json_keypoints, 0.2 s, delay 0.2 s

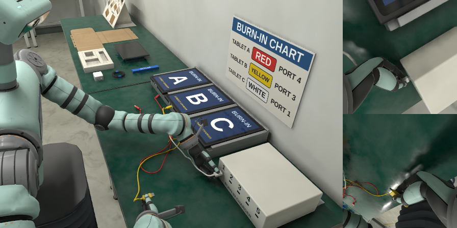R 349 -177 57, 14 99 0, 0 0 -100, 2, tips 11 32 105, 15 47 105, 3 47 105. L 593 -151 48, 38 -92 -9, 0 -10 100, 1, tips 12 -33 104, 17 -47 105, 3 -46 105. Base. Camera 226 -683 720, 30 76 -58, 93 -36 0
{"right": {"points": [333.2, -296.2, 56.8, 349.5, -177.3, 67.7, 349.5, -177.3, 45.4], "thumb": [11.5, 32.1, 104.5], "index": [15.2, 46.8, 105.3], "middle": [2.6, 47.1, 105.1]}, "left": {"points": [546.7, -40.7, 58.9, 592.6, -152.1, 58.3, 592.6, -150.0, 37.5], "thumb": [11.5, -33.1, 104.0], "index": [16.9, -47.0, 105.4], "middle": [2.6, -46.1, 104.9]}, "base": [0.0, 0.0, 0.000]}

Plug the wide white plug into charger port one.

{"right": {"points": [333.7, -296.2, 56.7, 350.0, -177.2, 66.3, 350.0, -177.3, 46.3], "thumb": [14.2, 55.3, 94.4], "index": [16.7, 29.2, 97.2], "middle": [4.1, 39.0, 101.1]}, "left": {"points": [551.2, -41.7, 59.8, 597.5, -152.9, 58.9, 597.5, -150.9, 39.0], "thumb": [17.1, -65.6, 85.3], "index": [16.0, -24.0, 92.9], "middle": [3.6, -35.6, 99.3]}, "base": [0.1, -0.1, 0.000]}
